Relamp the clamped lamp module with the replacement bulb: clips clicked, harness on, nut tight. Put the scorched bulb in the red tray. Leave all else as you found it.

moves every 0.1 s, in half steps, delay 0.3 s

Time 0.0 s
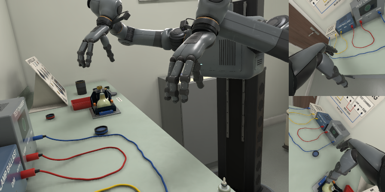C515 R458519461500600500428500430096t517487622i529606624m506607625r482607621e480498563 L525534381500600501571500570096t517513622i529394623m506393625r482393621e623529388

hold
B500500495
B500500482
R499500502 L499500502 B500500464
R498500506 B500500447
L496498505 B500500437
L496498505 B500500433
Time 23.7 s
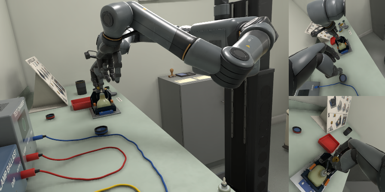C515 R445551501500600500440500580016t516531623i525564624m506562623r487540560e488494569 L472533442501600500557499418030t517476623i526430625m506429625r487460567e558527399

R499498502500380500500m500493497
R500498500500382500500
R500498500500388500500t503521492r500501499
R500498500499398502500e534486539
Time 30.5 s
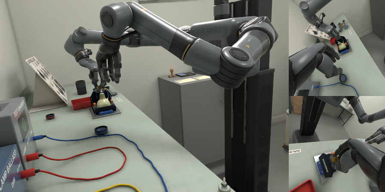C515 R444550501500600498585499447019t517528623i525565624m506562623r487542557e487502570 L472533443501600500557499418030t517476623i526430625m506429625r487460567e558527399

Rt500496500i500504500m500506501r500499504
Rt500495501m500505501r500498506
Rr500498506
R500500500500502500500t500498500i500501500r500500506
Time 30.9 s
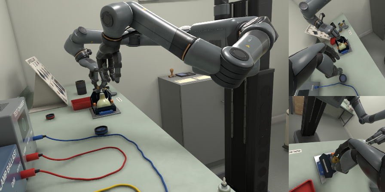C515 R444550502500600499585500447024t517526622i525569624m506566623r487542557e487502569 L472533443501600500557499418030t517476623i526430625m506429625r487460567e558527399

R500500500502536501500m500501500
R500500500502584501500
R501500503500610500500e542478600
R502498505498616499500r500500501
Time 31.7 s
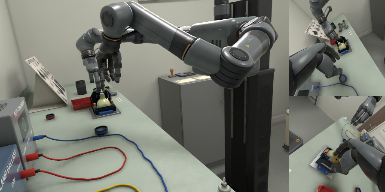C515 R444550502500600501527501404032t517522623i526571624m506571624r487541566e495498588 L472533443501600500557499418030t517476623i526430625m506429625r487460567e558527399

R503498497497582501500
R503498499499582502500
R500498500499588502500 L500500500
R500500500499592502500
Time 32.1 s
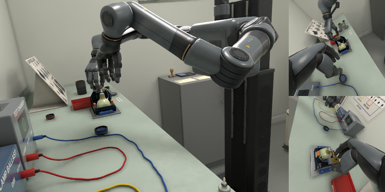C515 R445551502501600501452501412032t517522623i526571624m506571624r487541567e503492598 L472533443501600500557499418030t517476623i526430625m506429625r487460567e558527399

R498500499499600502500
R499500497500610500500t500499500
R501498498502616501500t500505500i500495500m500494500
R499498497502618501500t500510500i499489500m500489500
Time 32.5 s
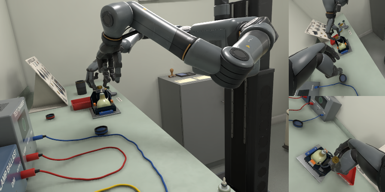C515 R445550502501600500412501453032t517522623i526571624m506571624r487541567e502493597 L472533443501600500557499418030t517476623i526430625m506429625r487460567e558527399

R501498498502620501500t500510500
R501500498504616500500t500508501i500495500m500495500e466486396
R502498501504586500500t501502499m500499499e483462418
R502498501504540501500t503511497i500494498m500496498r500500498
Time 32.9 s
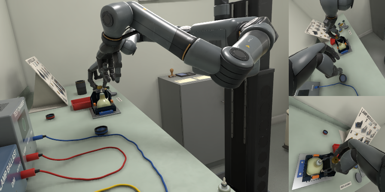C515 R445550501501600498411501546020t516527623i525565625m506564625r487541567e490498577 L472533443501600500557499418030t517476623i526430625m506429625r487460567e558527399

Rt504519492i499490496m500491495r500500497
Rt503521493i499489496m500490496
Rt503522493i499487496m500489496r500500497
Rt503522493r500500497
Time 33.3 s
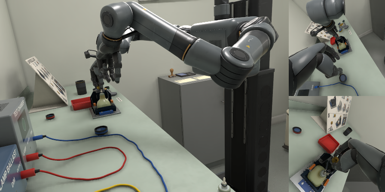C515 R445550501500600500444500583018t516528623i525564625m506562624r487541566e487493567 L472533442501600500557499418030t517476623i526430625m506429625r487460567e558527399

R500498500500488500500e504486506
R500498500500446500500r500500497e516472541
R500498500498404499500
R501498503498386499500
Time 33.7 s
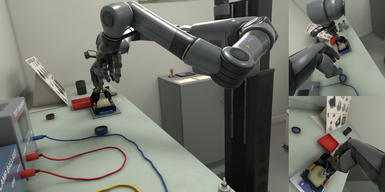C515 R445550501500600500443500582016t516529623i525563625m506560624r487541562e488492567 L472533443501600500557499418030t517476623i526430625m506429625r487460567e558527399

R500498500500384500500r500501497
R501498498500382500500
R503498499498384499500 L501500498
R502500501498394499500
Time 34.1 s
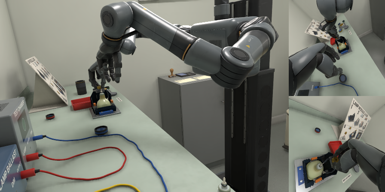C515 R445550502500600500403500526016t517529623i525563625m506560624r487541559e495490585 L472533443501600500557499418030t517476623i526430625m506429625r487460567e558527399

R503500499498406499500m500491496r500501499
R503498499498412499500e516490515
R502500501498418499500
R501500503500422500500
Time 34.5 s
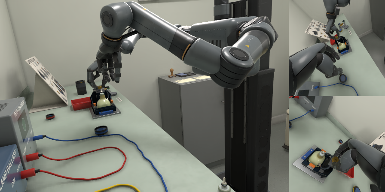C515 R445550502500600501416501446015t517530623i525563625m506560624r487542557e503490598 L472533443501600500557499418030t517476623i526430625m506429625r487460567e558527399

R499500502501420498500
R500498500501414498500e469540475
R502498501501410498500 L499500502
R502500501501398498500
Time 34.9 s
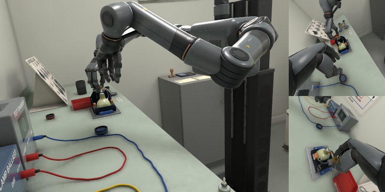C515 R445550502499600501463500407015t517530623i525563625m506560624r486543556e502490596 L472533442501600500557499418030t517476623i526430625m506429625r487460567e559527398

R502500501501388498500
R502500501501382498500
R502500501500388500500t501517495i499489497m500492497e458518395
R502498501500428500500t500507498i500496499m500497499
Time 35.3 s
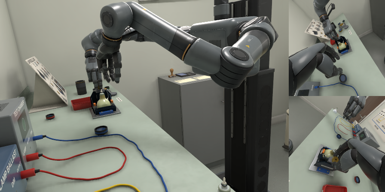C515 R444550502499600500534501406015t517530623i525563625m506560624r486543556e492500584 L472533443501600500557499418030t517476623i526430625m506429625r487460567e559527399

R502498501502472501500t500499500i500501500m500501500
Rt500499500
Rt500499500i500502500m500502500
Rt500499500i500503500m500502500
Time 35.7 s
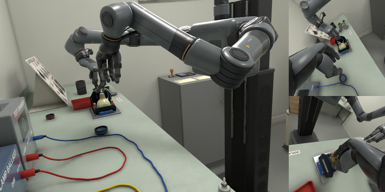C515 R444550501500600499584499446017t517529623i525563625m506561625r486543556e487502569 L472533442501600500557499418030t517476623i526430625m506429625r487460567e558527399

Rt500496500i501506500m500506500r500500501
Rt500493500i501506500m500510500r500499505
Rt500495500m500508500
Rt500498500m500504500r500499505
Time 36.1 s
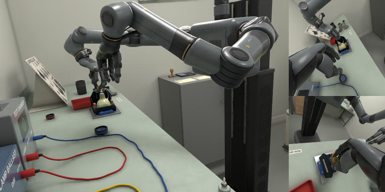C515 R444550502500600500585500447022t517527623i525566625m506564625r486543556e487502569 L472533443501600500557499418030t517476623i526430625m506429625r487460567e558527399

R501500498500506500500t500501500r500499505
R501500498500544500500m500499500r500499505 L501498498
R500500500500590500500i500499500r500499504e531482585
R500498504500614500500 L501498503
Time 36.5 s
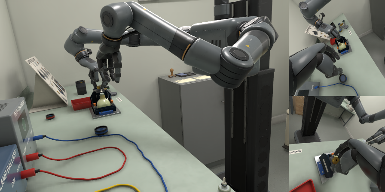C515 R444550502500600500585500447034t517522623i526572625m506572625r487541562e487502570 L472533443501600500557499418030t517476623i526430625m506429625r487460567e558527399

R502498505498616499500
R502500501497606501500e553466579
R501500498497596501500
R501498496497588501500
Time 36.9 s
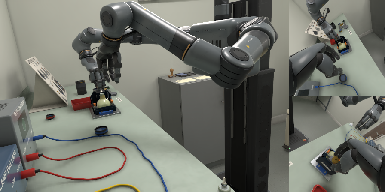C515 R444550502500600502533501406032t517523623i526571625m506571625r487540566e495497588 L472533443501600500557499418030t517476623i526430625m506429625r487460567e558527399

R503498497499584502500
R503498499499582502500
R502500501497582501500
R501500498499588502500 L500500500
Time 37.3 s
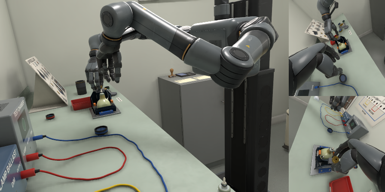C515 R445550502500600501464501407032t517523623i526571625m506571625r487540566e503492598 L472533443501600500557499418030t517476623i526430625m506429625r487460567e558527399

R501500498499594502500
R501498498499602502500
R498500499500610500500t500501500i500497500m500498500
R499500497502618501500t500507500i499493500m500492500
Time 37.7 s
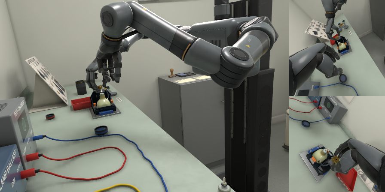C515 R445550502501600501415501448032t517523623i526571625m506571625r487540566e502493597 L472533443501600500557499418030t517476623i526430625m506429625r487460567e558527399

R499498497502618501500t500511500m500489500
R501498498502618501500i499493500m500494500e456508399
R503500499504616500500t501500500m500497500e469478398
R502498501504578500500t502506498i500495498m500498498r500500499e485462423
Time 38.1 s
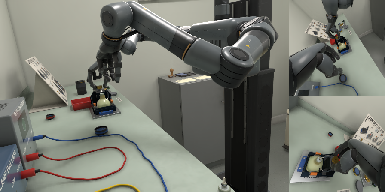C515 R445550501501600499404501529024t517526624i525566625m506567625r487540566e491497581 L472533443501600500557499418030t517476623i526430625m506429625r487460567e558527399

R500498500t503515495i499491497m500493497r500500497e499466465
R502498501501468498500t503523492i499488495m500490495e512472520
R501498503500414500500r500500497
R501498503500388500500t503523493i499486496m500490496r500500497
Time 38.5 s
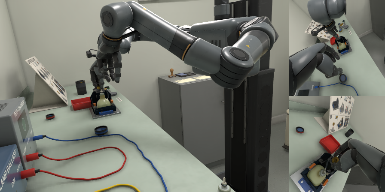C515 R445550501500600500443500582018t516528624i525563625m506562625r487540566e488491567 L472533442501600500557499418030t517476623i526430625m506429625r487460567e558527399

R502498501500380500500r500500497
R500498500500380500500r500500497
R500498500500382500500t502522492i499486495r500500497
R500498500500388500500
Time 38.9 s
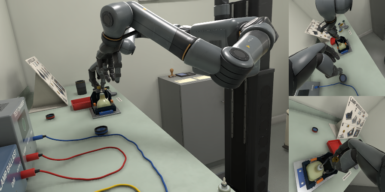C515 R445550501500600500410500544016t517530623i525563625m506561624r487540563e492490578 L472533443501600500557499418030t517476623i526430625m506429625r487460567e558527399

R502498501498402499500e533492541
R500498500498410499500r500501498 L501500498
R500498500497414501500
R500498500498420499500
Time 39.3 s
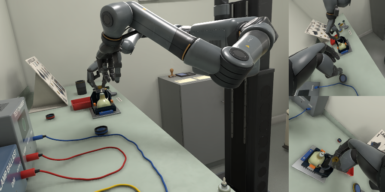C515 R445550502500600501413501451015t517530623i525563625m506561624r487540559e503490597 L472533443501600500557499418030t517476623i526430625m506429625r487460567e558527399

R499498502500422500500r500502499
R500498500500416500500e476528480
R500498500500410500500e462548466
R500498500501402498500
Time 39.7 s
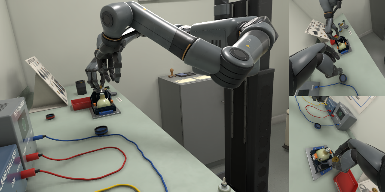C515 R445550502500600501459501409016t517530623i525563625m506561624r487541557e503490597 L472533443501600500557499418030t517476623i526430625m506429625r487460567e558527399

R500498500501390498500
R500498500501382498500
R502498501501382498500t502521493m500491496
R502498501500412500500t501510497i499493498m500496498e469512415
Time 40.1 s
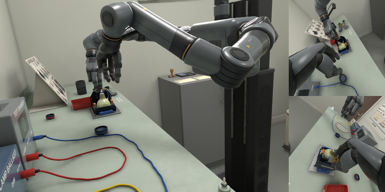C515 R444550502499600500528500404016t517530623i525563625m506561624r486543556e493499586 L472533443501600500557499418030t517476623i526430625m506429625r487460567e558527399

R502498501502462501500t501500500i500501500m500500501
Rt500499500m500501500 L503498503
Rt500499500i500502500m500502500
Rt500499500i500502500m500502500
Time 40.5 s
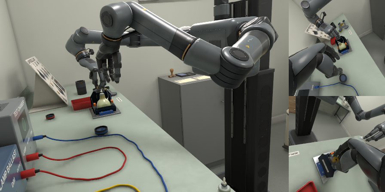C515 R444550502500600498584499446016t517529623i525563625m506561624r486543556e487503570 L472533442501600500557499418030t517476623i526430625m506429625r487460567e558527399

Rt500498500i500503500m500503500
Rt500494500i501506500m500508500r500498504
Rm500508500r500497506
Rt500497500m500505500r500498508
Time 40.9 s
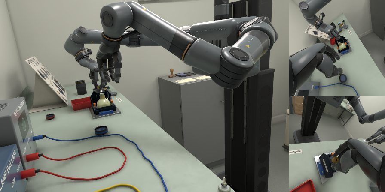C515 R444550502500600500585500447022t517527624i525566625m506564625r486543556e487503570 L472533443501600500557499418030t517476623i526430625m506429625r487460567e558527399

hold
R500500500500530500500r500500504
R500500500500578500500
R501500503500608500500r500500502e542476600
